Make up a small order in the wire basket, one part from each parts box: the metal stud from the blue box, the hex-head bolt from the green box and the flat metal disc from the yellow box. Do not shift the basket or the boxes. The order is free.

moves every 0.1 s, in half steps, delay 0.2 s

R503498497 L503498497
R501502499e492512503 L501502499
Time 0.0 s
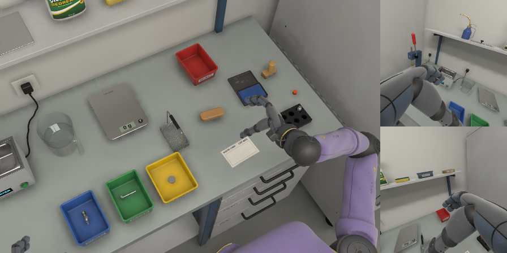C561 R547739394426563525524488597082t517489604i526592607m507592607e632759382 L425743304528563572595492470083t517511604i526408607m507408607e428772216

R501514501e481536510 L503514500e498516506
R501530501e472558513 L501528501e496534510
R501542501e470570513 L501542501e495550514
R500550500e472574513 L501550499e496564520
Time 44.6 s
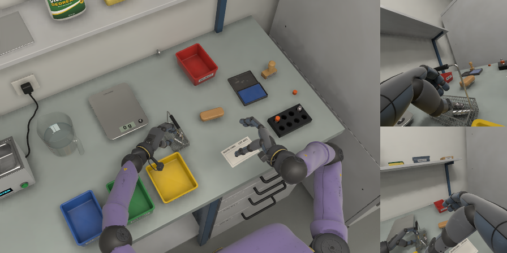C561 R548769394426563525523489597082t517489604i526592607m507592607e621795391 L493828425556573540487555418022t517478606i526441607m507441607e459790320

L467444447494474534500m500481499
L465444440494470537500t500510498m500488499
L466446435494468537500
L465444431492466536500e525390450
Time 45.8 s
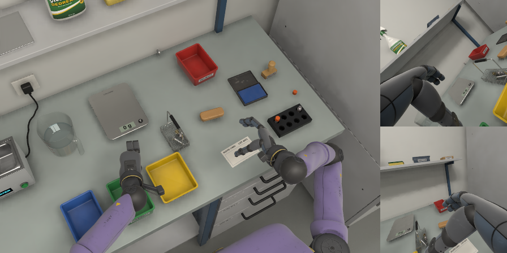C561 R548769394426563525523489597082t517489604i526592607m507592607e621795391 L465791383486589543513545411083t516511604i526408607m507408607e441747280

L481472464502498491500e476520463
L492484482501500496500
L498492493
hold
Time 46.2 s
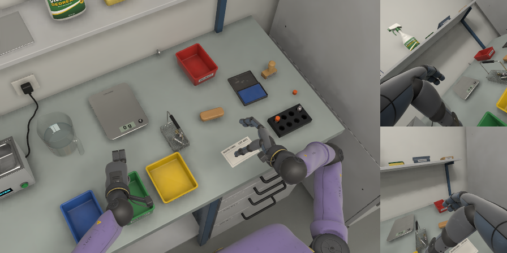C561 R547769394426563525523489597082t517489604i526592607m507592607e621795391 L459783372491589544519545413083t516511604i526408607m507408607e432752266

hold
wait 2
L501498501
hold
hold
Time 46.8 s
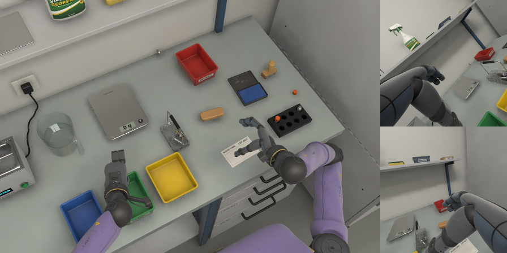C561 R547769394426563525523489597082t517489604i526592607m507592607e621795391 L459783372491589544519545413083t516511604i526408607m507408607e432752265

hold
R507510517504502490500e522496496
R511522539509502478500e546488490
R518534561514504467500e561478485
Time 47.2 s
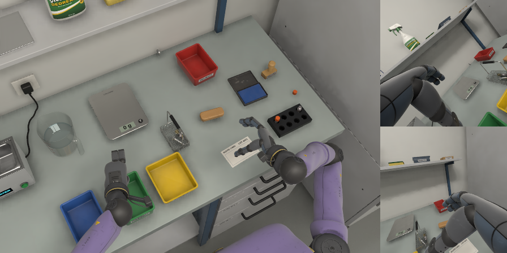C561 R548770394427563525523488596082t517489604i526592607m507592607e621795391 L459783373491589544519545413083t516511604i526408607m507408607e432752265

R522542575517504456500e560476484
R525548586517502451500e542488486
R525550592515500449500e524502491
R526554595512498450500e515510495
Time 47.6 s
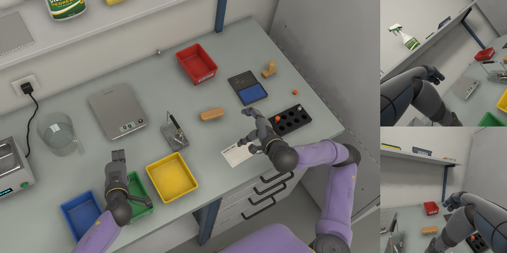C561 R552778409448578535520472594082t517489604i526592607m507592607e632791388 L459783373491589544519545413083t516511604i526408607m507408607e432752265

R526556598511494451500 L501496499
R527556602506488454500
R529556603500484460500
R530556604495482466500
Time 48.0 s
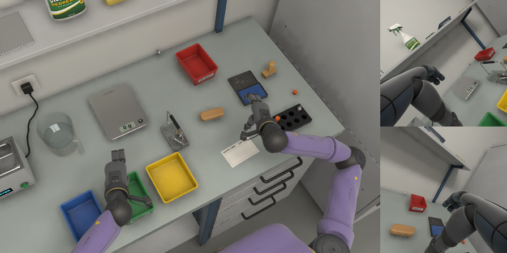C561 R558791432479589541504459591082t517489604i526592607m507592607e637792387 L459783373491589544519545413083t516511604i526408607m507408607e432752265

R530558604487478472500
R527558602480476480500
R529556597478476486500
R522548581481478491500
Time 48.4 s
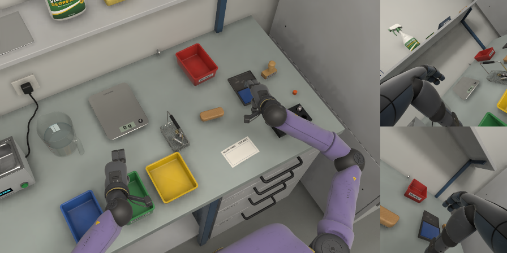C561 R565804455496595532481467593082t517489604i526592607m507592607e638795387 L459783373491589544519545413083t516511604i526408607m507408607e432752265

R518538564481482497500
R515532556483486498500
R513534549484486500500
R511542539487488499500
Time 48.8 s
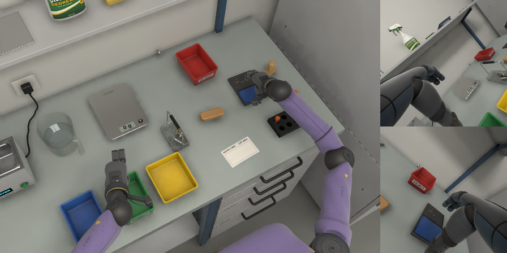C561 R570815472498599517465484592082t517489604i526592607m507592607e630796389 L459783373491589544519545413083t516511604i526408607m507408607e432752265

R511548533487490499500
R507548525490492499500
R503542508
R503530497
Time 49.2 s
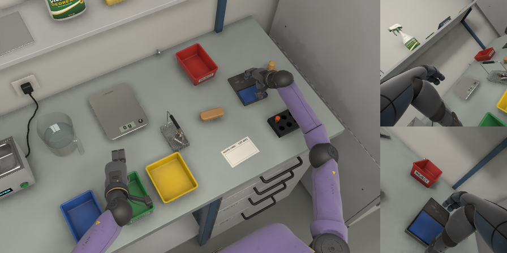C561 R573826481498600506457494590082t517489604i526592607m507592607e618797392 L459783373491589544519545413083t516511604i526408607m507408607e432752265

R504514496
R500502497500500500500
R498498496
hold
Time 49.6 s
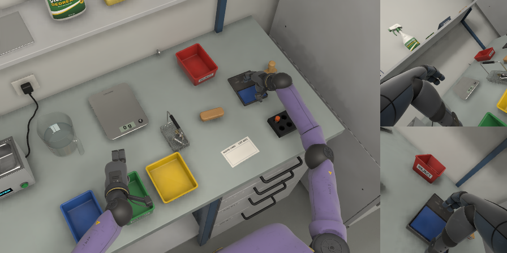C561 R573832482498600505456495590082t517489604i526592607m507592607e615799392 L459783373491589544519545413083t516511604i526408607m507408607e432752265

hold
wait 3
R501494493
hold
R501496493
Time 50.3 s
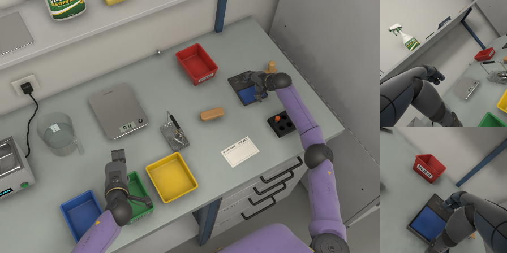C561 R573832482498600505456495590082t517489604i526592607m507592607e615799392 L459783373491589544519545413083t516511604i526408607m507408607e432752265

hold
hold
hold
R498498496
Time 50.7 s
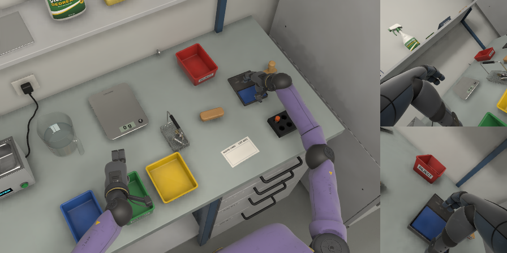C561 R573832482498600505456495590082t517489604i526592607m507592607e616799392 L459783373491589544519545413083t516511604i526408607m507408607e432752265

R497500497
R494504498
R494506498
R494506498
R494504498
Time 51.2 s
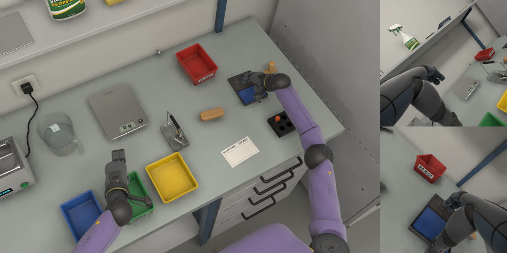C561 R572833482498600505456495590082t517489604i526592607m507592607e615799392 L459783373491589544519545413083t516511604i526408607m507408607e432752265

R494504498
R494506498
R494506498
R493504496
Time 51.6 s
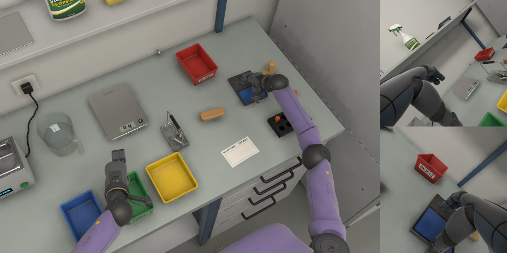C561 R571834482498600505456495590082t517489604i526592607m507592607e613800392 L459783373491589544519545413083t516511604i526408607m507408607e432752265

R494504498
R494504498
R496506496
R498506496
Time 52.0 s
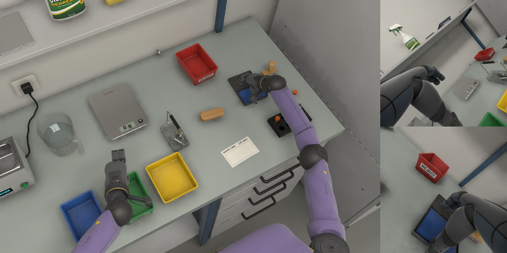C561 R569836483498600505456495590082t517489604i526592607m507592607e611800392 L459783373491589544519545413083t516511604i526408607m507408607e432752265

R501506496
R501508496
R501508496
R500508494
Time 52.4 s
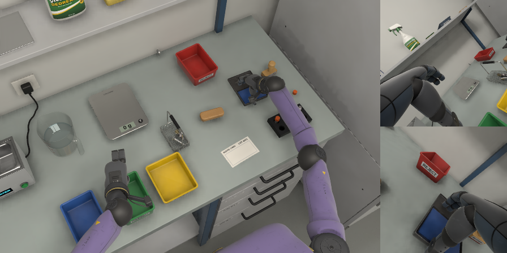C561 R568838483498600505456495590082t517489604i526592607m507592607e610801392 L459783373491589544519545413083t516511604i526408607m507408607e432752265

R500506494
R502508494
R502508494
R501508496
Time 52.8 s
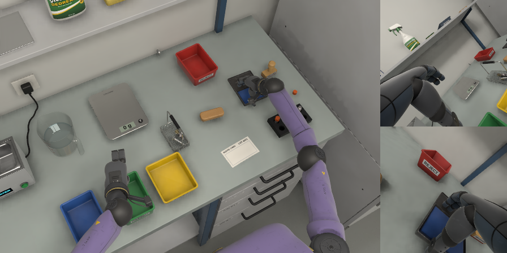C561 R568841483498600505456495590082t517489604i526592607m507592607e610802392 L459783373491589544519545413083t516511604i526408607m507408607e432752265

R501506496
R501496496
R501496496
hold
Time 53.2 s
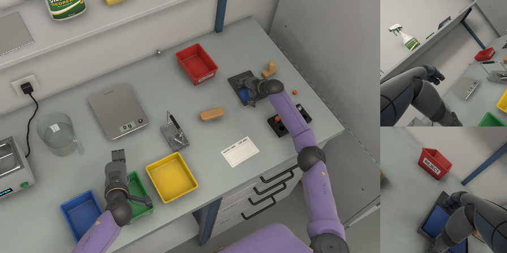C561 R568842483498600505456494590082t517489604i526592606m507592606e610803392 L459783373491589545519545413083t516511604i526408607m507408607e432752265

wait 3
Rt500502501i500497500m500497500
Rt500505501i500495500m500495500
R501496496t500504501i500495500m500495500
Ri500495500m500495500
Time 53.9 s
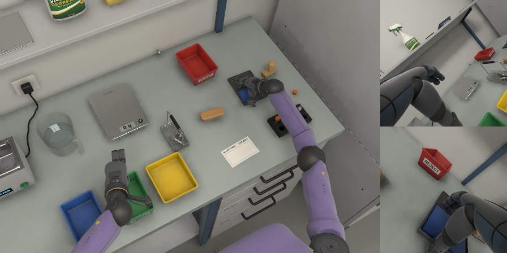C561 R568842483498600505456495590082t517489604i526592606m507592606e610803392 L459783373491589544519545413083t516511604i526408607m507408607e432752265

Ri500494500m500494500
Ri500494500m500494500
R501496493500498500500i500494500m500494500
Ri500494500m500494500
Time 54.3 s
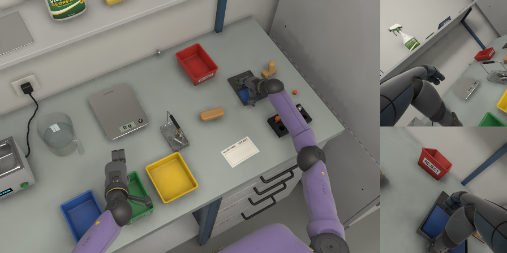C561 R568842483498600505456495590079t517492605i526586606m507586606e610803392 L459783373491589544519545413083t516511604i526408607m507408607e432752265

R501498496i500494500m500494500
Rt500509502i500496501m500498501
Rt500519503i500491501m500496501
Rt501528503i500485500m500493501
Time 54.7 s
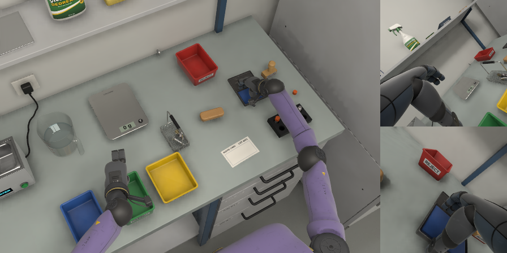C561 R568842483498600505455495589074t517491605i526581606m507581606e610803392 L459783373491589544519545413083t516511604i526408607m507408607e432752265

Ri500483499m500491500
Ri500482499m500490500
Rt500522501i500481499m500489500
Rt500521501
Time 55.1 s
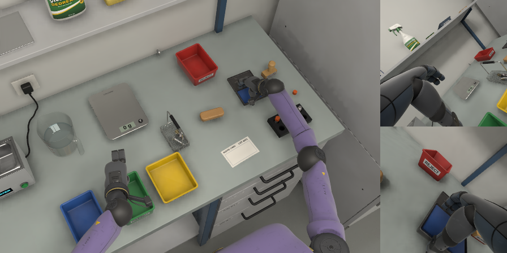C561 R568841483497600506455494589069t517497606i526582607m507582607e610803392 L459783373491589545519545413083t516511604i526408607m507408607e432752265

hold
Rt500522501
R502496494t500524501i500480498m500489500
R502486494t500525501i500479498m500488500
R502478491t500526501
R499470492t500527500
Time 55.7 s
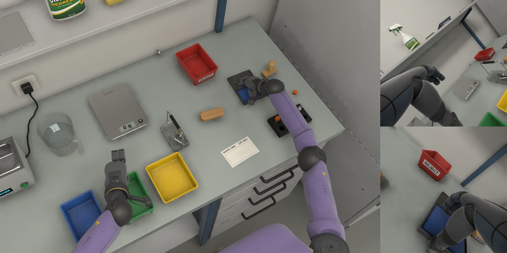C561 R568841483497600506455493589067t517498606i526581607m507581607e611803392 L459783373491589544519545413083t516511604i526408607m507408607e432752265

R501464490
R501462487
R502460486
R502456483
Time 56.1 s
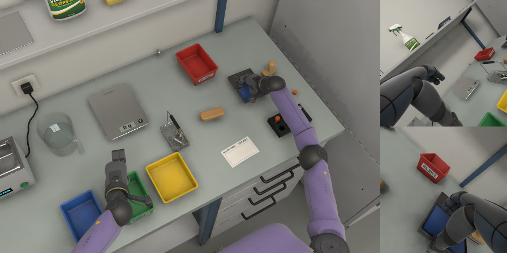C561 R568836482498600505455495589067t516498606i526580607m507580607e612801392 L459783373491589544519545413083t516511604i526408607m507408607e432752265

R500456479
R501458477
R502472483
R501486490
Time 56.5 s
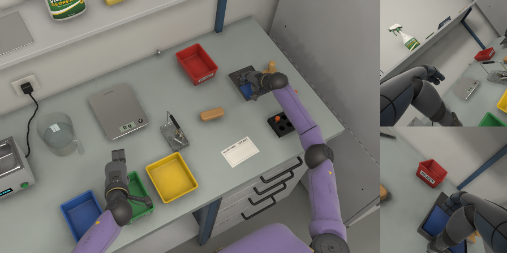C561 R569827479498600505455495589067t516498606i526580607m507580607e616799392 L459783373491589544519545413083t516511604i526408607m507408607e432752265

hold
hold
hold
R493494478500494500500
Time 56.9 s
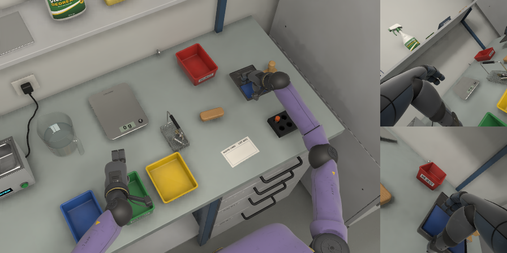C561 R569824477498600505455495589067t516498606i526580607m507580607e618798392 L459783373491589544519545413083t516511604i526408607m507408607e432752265

R486490456500486500500
R491490441500478500500t502527501
R496492435499472501500
R500494433499470501500e550506486
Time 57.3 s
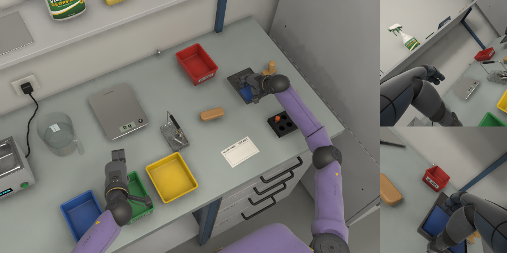C561 R567823471498600505449495586067t516498606i526580607m507580607e622799391 L459783373491589544519545413083t516511604i526408607m507408607e432752265

R504494435500470500500
R507494437500472500500
R507496437499472501500
R509496439499470501500
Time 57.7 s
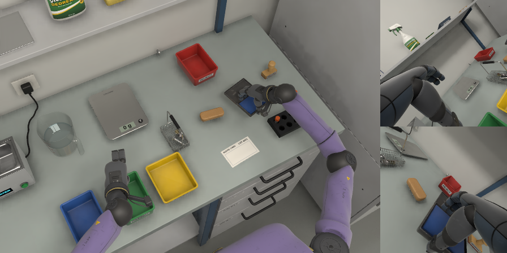C561 R567823457496600504431494572067t517498606i526580607m507580607e633801388 L459783373491589544519545413083t516511604i526408607m507408607e432752265

R510496440499470501500
R510498440499470501500
R512498438500470500500
R513498442500472500500
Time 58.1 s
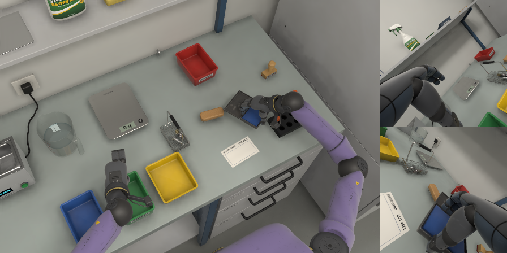C561 R569822444495600503417494555067t517498606i526580607m507580607e643802384 L459783373491589544519545413083t516511604i526408607m507408607e432752265

R515498444499472501500
R516500442499470501500
R516502442500470500500
R518502444500472500500
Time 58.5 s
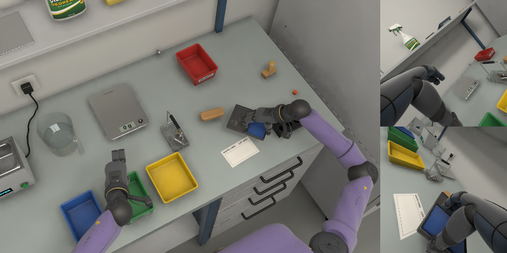C561 R572823432494600502407493536067t517498606i526580607m507580607e650803380 L459783373491589544519545413083t516511604i526408607m507408607e432752265

R519502445500472500500
R521506446500470500500
R524508446497470500500
R527512449497472500500
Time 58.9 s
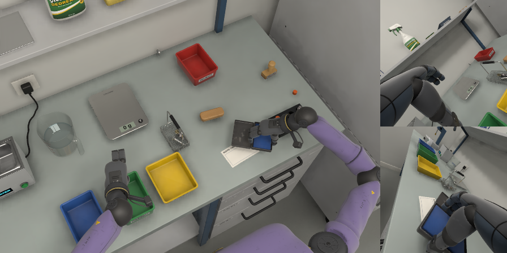C561 R576824420494600502401493514067t517498606i526580607m507580607e657802375 L459783373491589544519545413083t516511604i526408607m507408607e432752265

R530516454500474500500
R528520469500478500500
R524522482500486500500t500526501i500479498
R514516491500494500500
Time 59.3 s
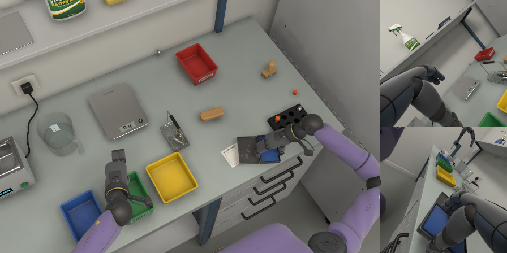C561 R582828410493600500400493493067t517498606i526580607m507580607e663801370 L459783373491589544519545413083t516511604i526408607m507408607e432752265

R504504496
R503498497
hold
hold
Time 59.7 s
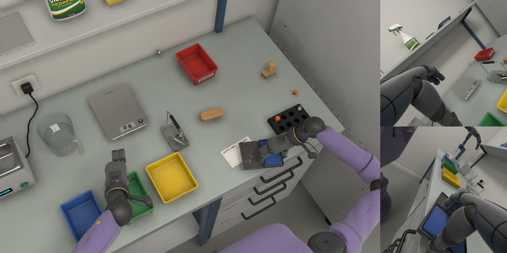C561 R584831409493600499401493489067t517497606i526580607m507580607e665801367 L459783373491589544519545413083t516511604i526408607m507408607e432752265

hold
hold
R499496499
hold
R499498499
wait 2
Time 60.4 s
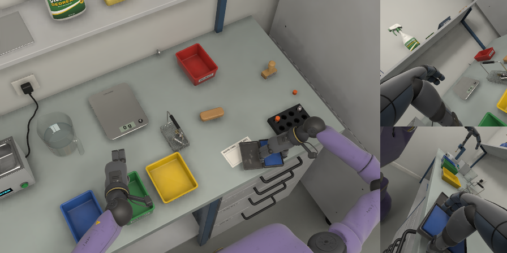C561 R584831409493600499401493489067t517497606i526580607m507580607e665801367 L459783373491589544519545413083t516511604i526408607m507408607e432752265

hold
R500498497
R503502497
R503506497500498500500
R501508496
R501508496
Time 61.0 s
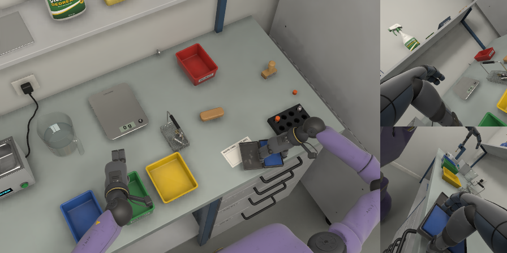C561 R585832409493600499401493489067t517497606i526580607m507580607e665801367 L459783373491589544519545413083t516511604i526408607m507408607e432752265

R502508494
R502508494
R504508496
R503506497
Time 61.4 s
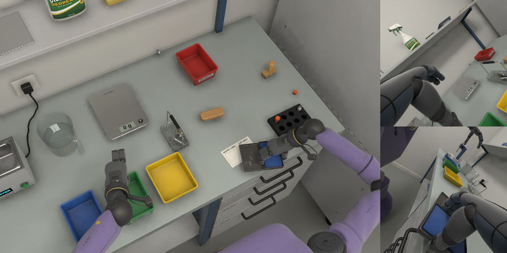C561 R585835408493600499401493488067t517497606i526580607m507580607e665801367 L459783373491589544519545413083t516511604i526408607m507408607e432752265

R500506497
R500508497
R500508497
R500508497
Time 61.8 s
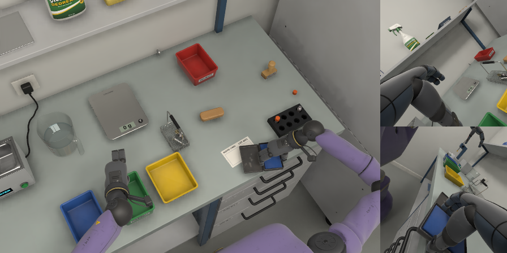C561 R585837408493600499401493488067t517497606i526580607m507580607e666801366 L459783373491589544519545413083t516511604i526408607m507408607e432752265

R500508497
R500506497
R500506497
R500508497
